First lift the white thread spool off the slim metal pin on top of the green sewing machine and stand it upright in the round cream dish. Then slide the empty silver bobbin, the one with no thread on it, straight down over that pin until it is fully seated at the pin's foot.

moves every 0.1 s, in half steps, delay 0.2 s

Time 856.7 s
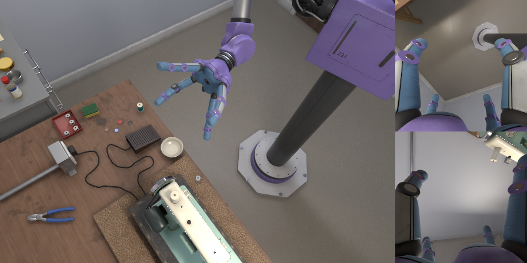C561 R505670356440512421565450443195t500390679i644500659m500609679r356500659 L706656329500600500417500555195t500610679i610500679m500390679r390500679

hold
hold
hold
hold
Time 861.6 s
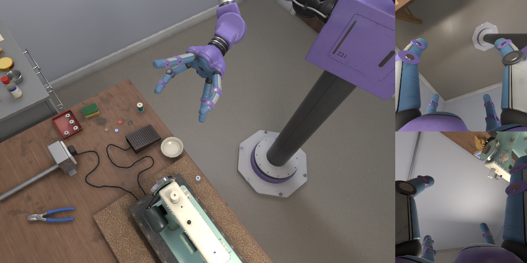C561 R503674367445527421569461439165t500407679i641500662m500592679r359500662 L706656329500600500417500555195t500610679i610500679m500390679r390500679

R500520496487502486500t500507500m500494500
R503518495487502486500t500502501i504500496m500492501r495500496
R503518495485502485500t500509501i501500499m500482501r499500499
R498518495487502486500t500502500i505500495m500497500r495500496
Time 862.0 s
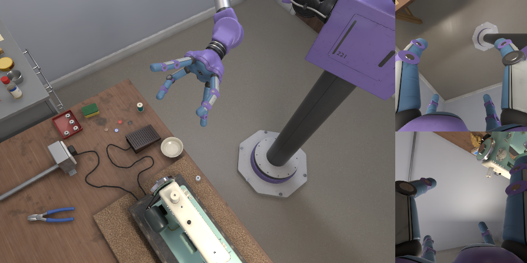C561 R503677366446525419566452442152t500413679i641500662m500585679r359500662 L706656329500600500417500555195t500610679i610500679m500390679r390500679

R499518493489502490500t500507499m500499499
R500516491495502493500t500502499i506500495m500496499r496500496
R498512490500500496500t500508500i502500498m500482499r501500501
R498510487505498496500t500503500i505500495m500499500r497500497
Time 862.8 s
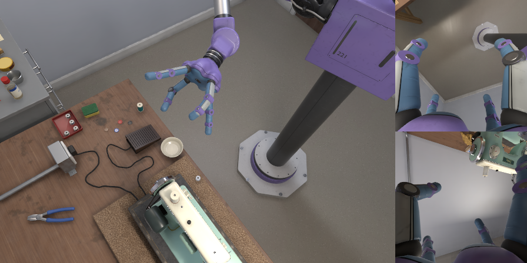C561 R502684363449525418558440446125t500425679i644500659m500570679r358500661 L706656329500600500417500555195t500610679i610500679m500390679r390500679

R487504486514496499500m500495500
R489504483514496499500t500510499i497500503m500484498r499500499
R489502483516496499500t500505500i501500500m500495500r496500496
R489502483516496499500t500504500m500498501
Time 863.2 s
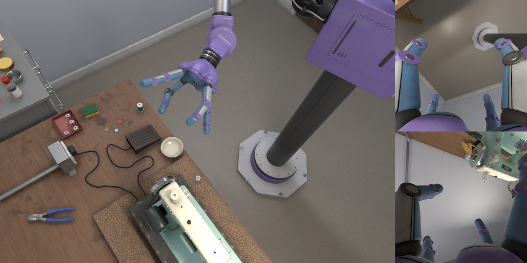C561 R500685361451533419560445442119t500430679i645500658m500569679r358500661 L706656329500600500417500555195t500610679i610500679m500390679r390500679

R490504481516496499500m500503501r495500496
R493502487t500501500r497500497
R497500496504500500500r495500496
Rr498500498
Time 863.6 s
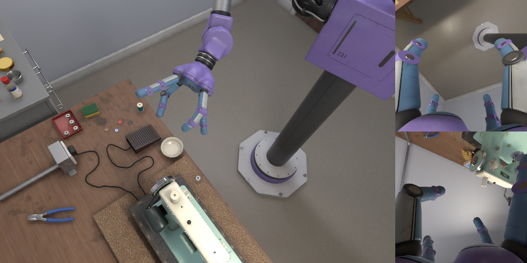C561 R498686357454542422561452438106t500436679i646500657m500563679r358500661 L706656329500600500417500555195t500610679i610500679m500390679r390500679

hold
hold
hold
R499500502
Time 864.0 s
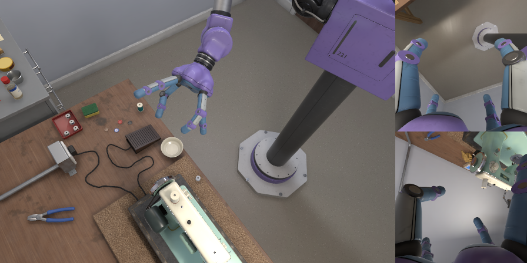C561 R497686356454544423561453437106t500437679i646500657m500563679r355500658 L706656329500600500417500555195t500610679i610500679m500390679r390500679

R498498504499498502500
R495498504497498501500
R494498506497500501500
R494498508496500503500
R494498511496500503500
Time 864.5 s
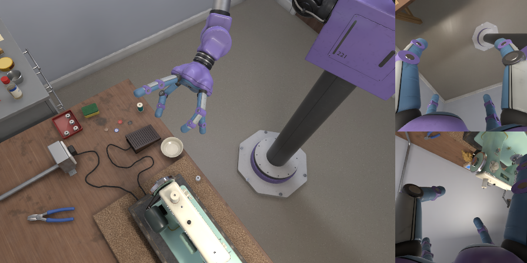C561 R497686357454543422562453437106t500437679i646500657m500563679r355500658 L706656329500600500417500555195t500610679i610500679m500390679r390500679

R492498511496500503500
R492500511496500503500
R492500511495500504500
R492500511494500503500
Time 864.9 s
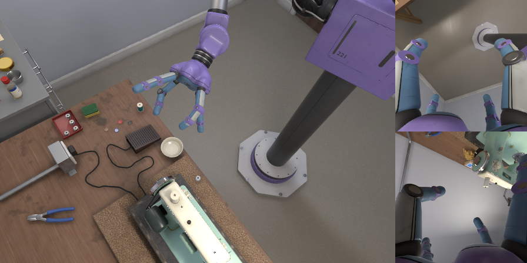C561 R495685359454540421563452439106t500437679i646500657m500563679r355500658 L706656329500600500417500555195t500610679i610500679m500390679r390500679

R493500512494500503500
R493502512495500504500
R493502512495500504500
R497502510494498503500
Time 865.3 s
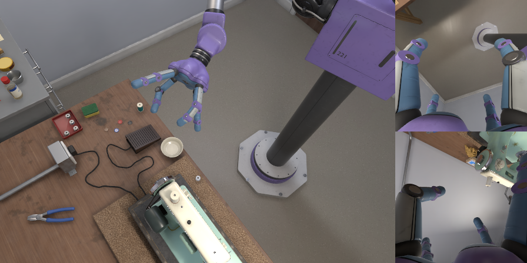C561 R494685361453536420564452441106t500437679i646500657m500563679r355500658 L706656329500600500417500555195t500610679i610500679m500390679r390500679

R500504509494498503500
R498506508494500503500
R499506506495500504500
R502506505495500504500
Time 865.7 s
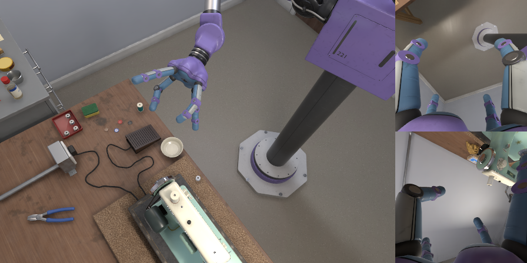C561 R493685364453532418566452443106t500437679i646500657m500563679r355500658 L706656329500600500417500555195t500610679i610500679m500390679r390500679

R502506505494500503500
R504504502494500503500
R507506499495498504500
R510506498495498504500
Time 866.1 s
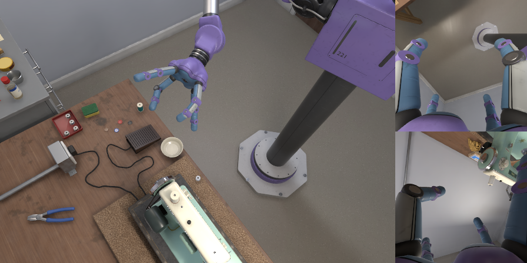C561 R493686365452527417568451445106t500437679i646500657m500563679r355500658 L706656329500600500417500555195t500610679i610500679m500390679r390500679

R508504497495500504500
R508504497496500503500
R509504496496498503500
R510504494496498503500
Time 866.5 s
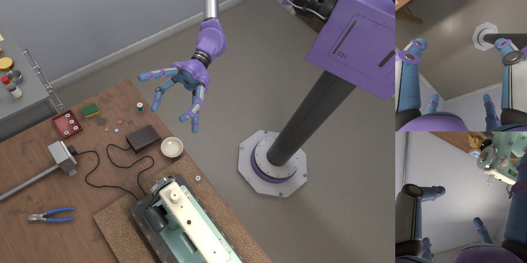C561 R494687365452523416570452447106t500437679i646500657m500563679r354500658 L706656329500600500417500555195t500610679i610500679m500390679r390500679

R509504496496500503500
R510502494
R509500491497500501500
R509500491499498502500
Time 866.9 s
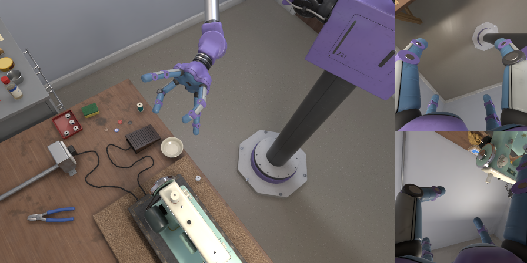C561 R496688364452520415571452449106t500437679i646500657m500563679r354500658 L706656329500600500417500555195t500610679i610500679m500390679r390500679

R506502497499498502500
R505500498
R504500497
hold
